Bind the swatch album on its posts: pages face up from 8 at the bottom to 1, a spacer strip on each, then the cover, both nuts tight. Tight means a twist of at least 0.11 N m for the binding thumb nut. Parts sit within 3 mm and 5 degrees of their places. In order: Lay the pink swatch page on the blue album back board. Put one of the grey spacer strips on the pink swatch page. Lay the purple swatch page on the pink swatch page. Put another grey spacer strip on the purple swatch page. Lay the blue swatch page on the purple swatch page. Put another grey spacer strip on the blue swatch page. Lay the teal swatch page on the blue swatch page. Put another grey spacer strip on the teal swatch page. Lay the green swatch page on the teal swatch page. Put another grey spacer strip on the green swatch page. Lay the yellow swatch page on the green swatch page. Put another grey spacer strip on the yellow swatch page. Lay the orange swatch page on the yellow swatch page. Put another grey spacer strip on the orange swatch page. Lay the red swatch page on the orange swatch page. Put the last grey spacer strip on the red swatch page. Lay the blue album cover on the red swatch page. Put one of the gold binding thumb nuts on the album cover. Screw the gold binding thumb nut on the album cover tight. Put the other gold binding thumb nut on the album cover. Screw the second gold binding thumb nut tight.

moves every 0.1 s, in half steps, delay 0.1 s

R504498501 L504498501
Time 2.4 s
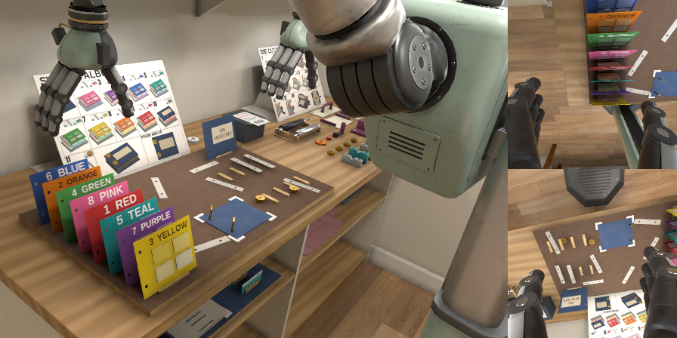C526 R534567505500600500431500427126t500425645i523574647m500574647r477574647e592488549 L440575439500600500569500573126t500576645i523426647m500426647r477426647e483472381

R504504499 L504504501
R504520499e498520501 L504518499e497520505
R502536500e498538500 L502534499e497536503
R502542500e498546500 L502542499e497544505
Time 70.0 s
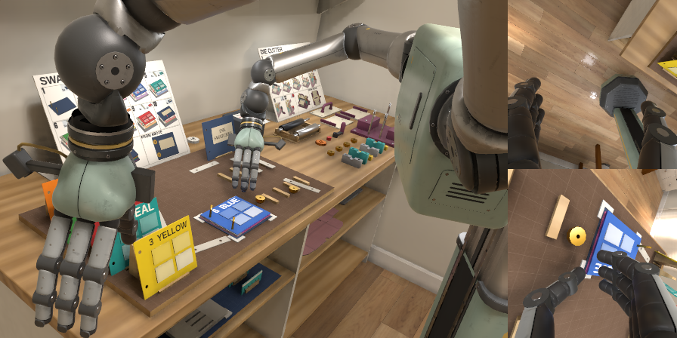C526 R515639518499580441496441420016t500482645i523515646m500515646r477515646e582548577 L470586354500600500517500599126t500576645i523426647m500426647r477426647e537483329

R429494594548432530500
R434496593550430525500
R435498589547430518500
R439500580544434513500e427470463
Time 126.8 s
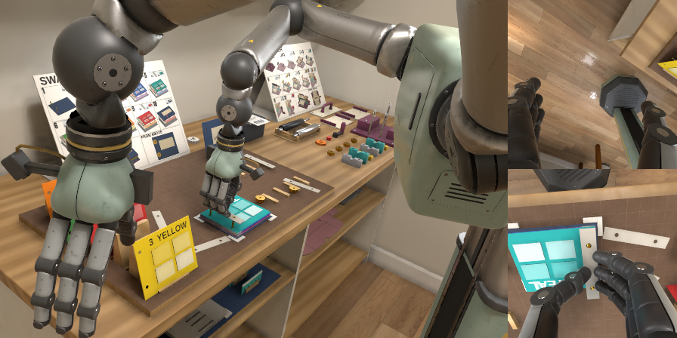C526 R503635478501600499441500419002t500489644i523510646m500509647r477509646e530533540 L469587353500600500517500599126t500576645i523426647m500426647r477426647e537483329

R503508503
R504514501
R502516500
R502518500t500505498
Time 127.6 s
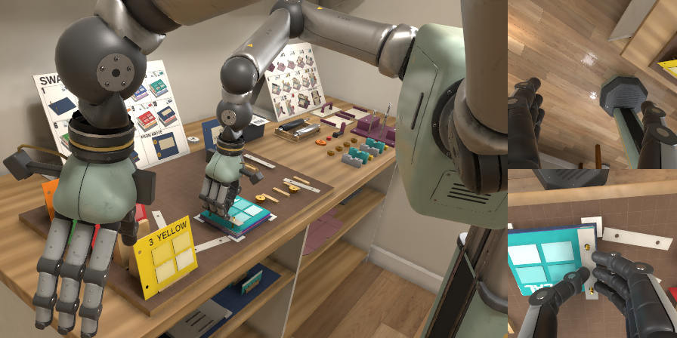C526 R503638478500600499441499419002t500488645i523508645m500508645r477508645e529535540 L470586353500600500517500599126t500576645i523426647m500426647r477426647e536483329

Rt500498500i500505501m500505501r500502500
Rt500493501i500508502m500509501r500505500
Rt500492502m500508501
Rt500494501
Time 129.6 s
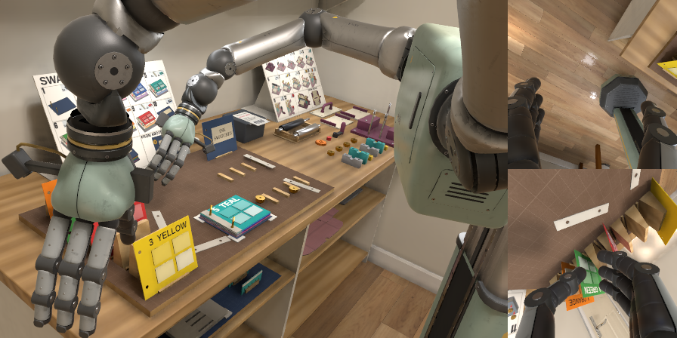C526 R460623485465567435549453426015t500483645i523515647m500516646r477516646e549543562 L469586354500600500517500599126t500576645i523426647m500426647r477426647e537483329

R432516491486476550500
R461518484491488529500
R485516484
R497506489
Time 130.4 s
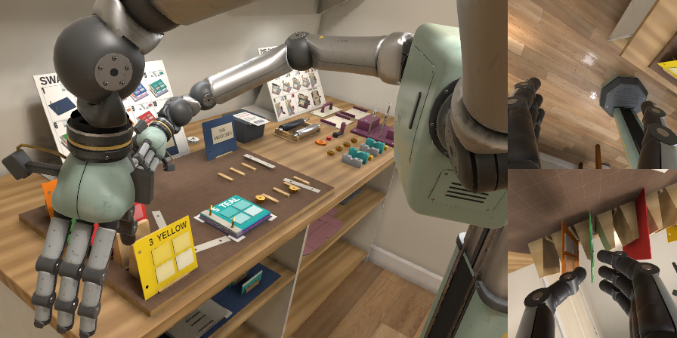C526 R444627482459545421576469443015t500483645i523515647m500516646r477516646e543556555 L469586354500600500517500599126t500576645i523426647m500426647r477426647e537483329

R496506491
R494508484499500498500
R489510479497500495500t500501500i500498500m500499500r500499500
R489512477i500499500
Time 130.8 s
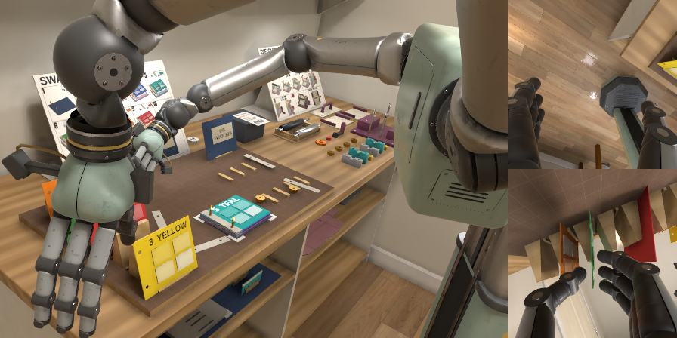C526 R442628480459544420576468443015t500483645i523515647m500516646r477515646e541557553 L469586354500600500517500599126t500576645i523426647m500426647r477426647e537483329

R493512478t500506498i500497499m500497499r500497499
R498506485498500500500t500502500i500499500m500498500r500498500
R499502494t500504499i500498500
R500500498t500499501i500500501m500500501r500500501
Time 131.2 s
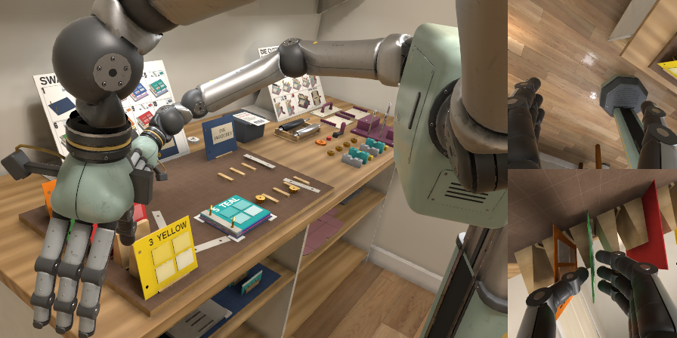C526 R440631476460544420575466444010t500486644i523513646m500513646r477513646e539560549 L469587354500600500517500599126t500576645i523426647m500426647r477426647e537483329

Rt500502500i500496500m500497500r500497500
Rt500503501i500495500m500495500r500495500
Ri500495500m500495500r500495500
Rt500504500i500495500m500495500r500495500
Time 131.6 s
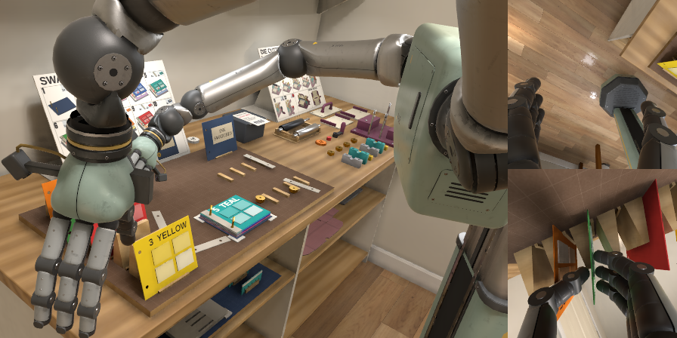C526 R440631475460544420575466444005t500488645i523510647m500510647r477510646e538560549 L469586354500600500517500599126t500576645i523426647m500426647r477426647e537483329

Rt500505500i500500499m500495500r500495500
Rt500505500i500501500m500500499r500495500
Rt500503498i500496498m500497498r500499499
Rt500508496i500493498m500494497r500496498
Rt500513493i500490497m500490496r500493496
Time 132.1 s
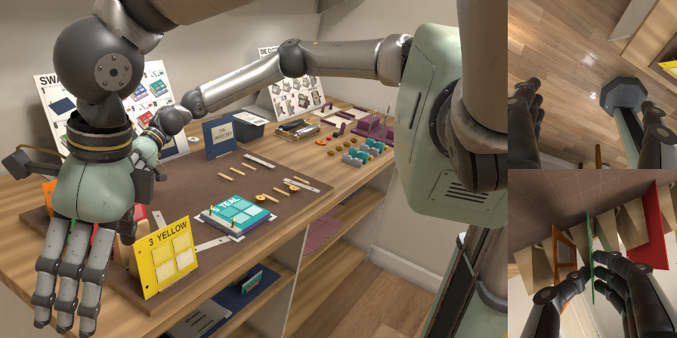C526 R440631475460544420575466444000t500491645i523509647m500509647r477507647e538560549 L469586354500600500517500599126t500576645i523426647m500426647r477426647e537483329

Rt500513493
Rr500492497
Rr500493497
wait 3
R503494505
R505488512
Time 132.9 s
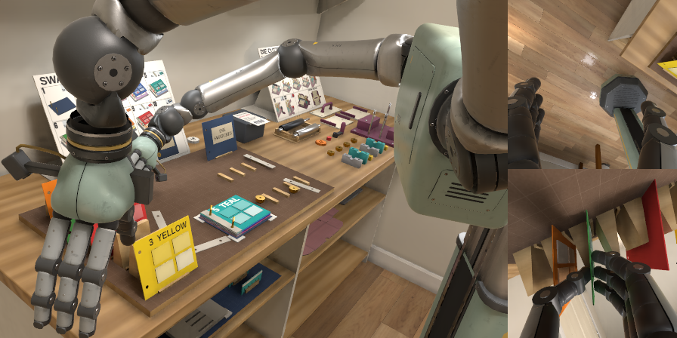C526 R440631475460544420575466444000t500492644i523508647m500508646r477506646e538560549 L469586353500600500517500599126t500576645i523426647m500426647r477426647e537483329

R514476528
R525468549
R538462571
R549460584
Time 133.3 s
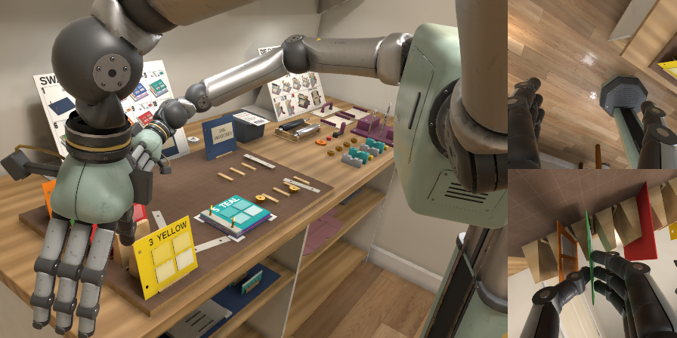C526 R443627481460544420575466444000t500492644i523507647m500508646r477506646e542557554 L469587353500600500517500599126t500576645i523426647m500426647r477426647e537483329

R558464582497500495500
R568472576490502489500e559476545
R581486557479504476500
R596498538470504462500
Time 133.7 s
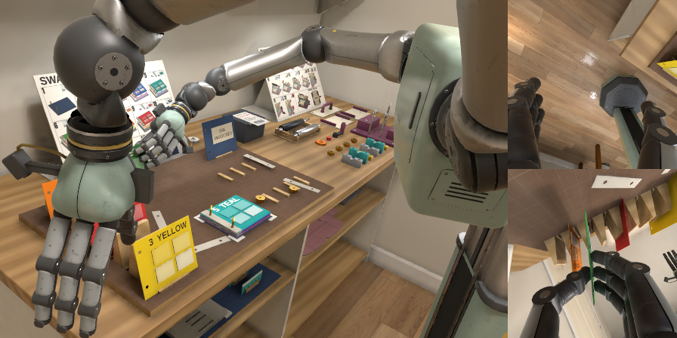C526 R455619499460543419573462444000t500492644i523507647m500508646r477506646e555551565 L469586354500600500517500599126t500576645i523426647m500426647r477426647e537483329

R608508521463504452500
R616514512456506444500
R618518507457504440500
R619520503457502440500
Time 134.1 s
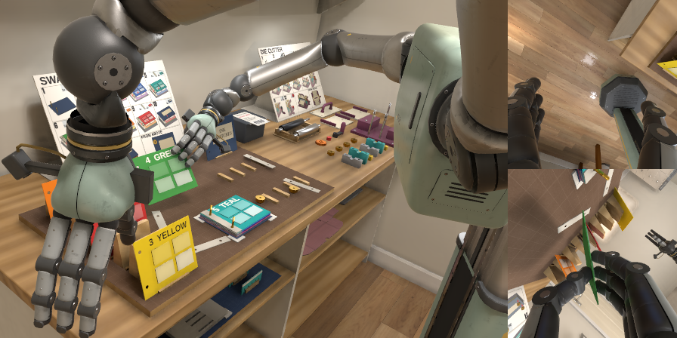C526 R478620505470532410551426456000t500492644i523507647m500508646r477506646e571554573 L469586354500600500517500599126t500576645i523426647m500426647r477426647e537483329

R615520502459500440500
R613520501461498441500
R597518501467496449500
R574518500475496461500t500512494i500491496m500492497
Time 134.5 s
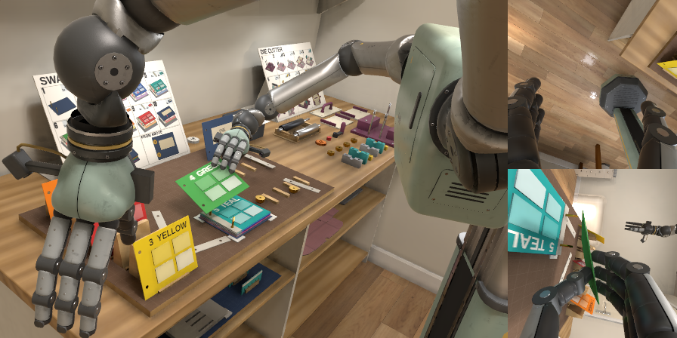C526 R504624505480515403508402483000t500492644i523507647m500508646r477506646e585560576 L469586354500600500517500599126t500576645i523426647m500426647r477426647e537483329

R546514499485496476500
R523510499493498488500
hold
R502502499
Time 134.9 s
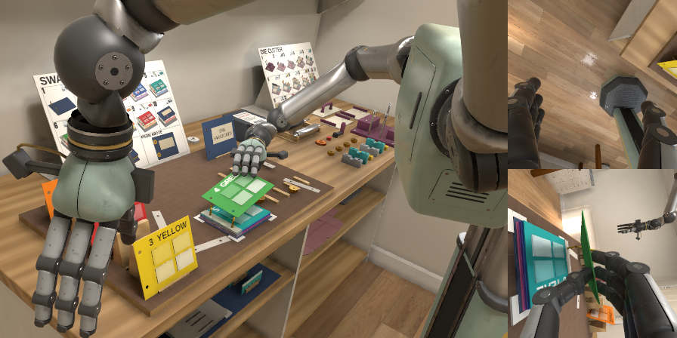C526 R515627506484506402488401496000t500492644i523507647m500508647r477506646e590563576 L469586354500600500517500599126t500576645i523426647m500426647r477426647e537483329

hold
R502498499
hold
hold
R501498496
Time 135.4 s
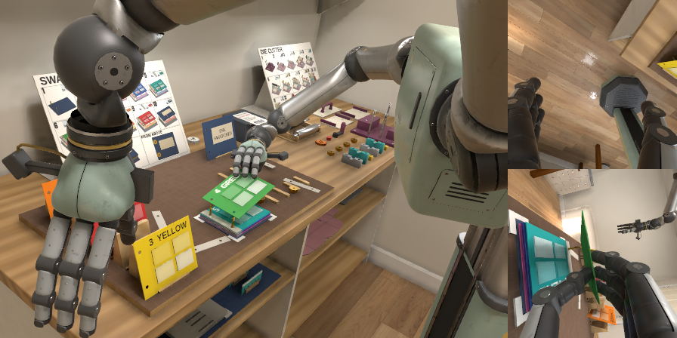C526 R515628506484506401488401496000t500492644i523507647m500508647r477506646e589563576 L469586354500600500517500599126t500576645i523426647m500426647r477426647e537483329

hold
hold
hold
R502500499498500500500
R503504497
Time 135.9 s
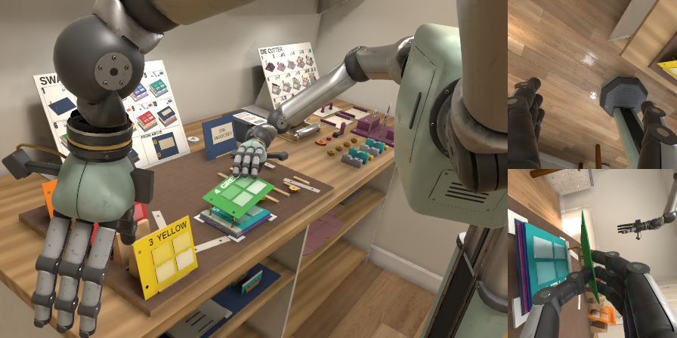C526 R515628505484506401488401496000t500492644i523507647m500508647r477506646e589563576 L469586354500600500517500599126t500576645i523426647m500426647r477426647e537483329

R503508497496498499500
R503510497494498499500
R500514498
R502512499
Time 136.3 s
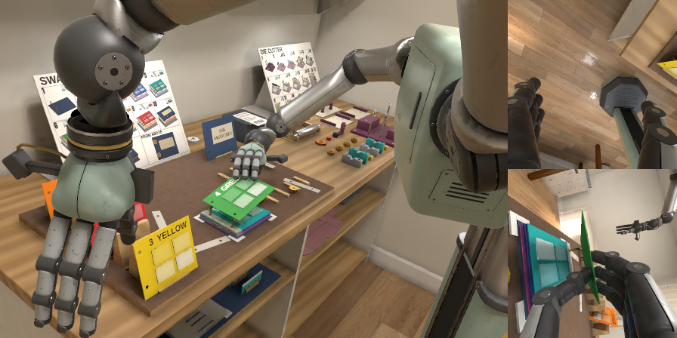C526 R515630505485503401487401499000t500492644i523507647m500508647r477506646e588565575 L469586354500600500517500599126t500576645i523426647m500426647r477426647e537483329

R503510497
R502510499
R502506499
R502502499
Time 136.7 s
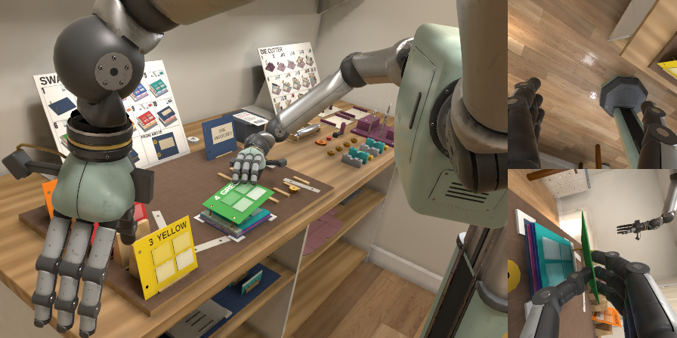C526 R515632505485503401487401499000t500492644i523507647m500508647r477506646e587567574 L469586354500600500517500599126t500576645i523426647m500426647r477426647e537483329

hold
hold
hold
R500500500504500499500
R500500500511498497500
